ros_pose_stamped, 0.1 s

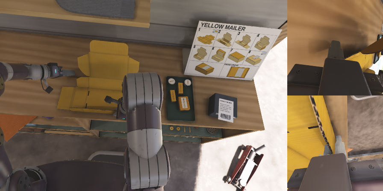R 382 -54 22, 1 40 -92, -100 0 -1, 7. L 581 206 36, 40 -64 -66, -14 -75 65, 0. Base. Camera 160 -134 844, 37 -6 -93, 5 -100 8
right_pose: {position: {x: 0.3824, y: -0.0538, z: 0.0222}, orientation: {x: -0.694, y: 0.691, z: 0.140, w: 0.146}}
right_gripper: {position: 0.0073}
left_pose: {position: {x: 0.5807, y: 0.2060, z: 0.0359}, orientation: {x: 0.910, y: 0.010, z: 0.218, w: 0.353}}
left_gripper: {position: 0.0000}
base: {forward: 0.0000, left: 0.0000, turn_left: 0.000}

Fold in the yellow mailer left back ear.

right_pose: {position: {x: 0.3816, y: -0.0544, z: 0.0214}, orientation: {x: -0.694, y: 0.689, z: 0.139, w: 0.155}}
right_gripper: {position: 0.0062}
left_pose: {position: {x: 0.5720, y: 0.1693, z: 0.0280}, orientation: {x: 0.903, y: 0.005, z: 0.215, w: 0.371}}
left_gripper: {position: 0.0005}
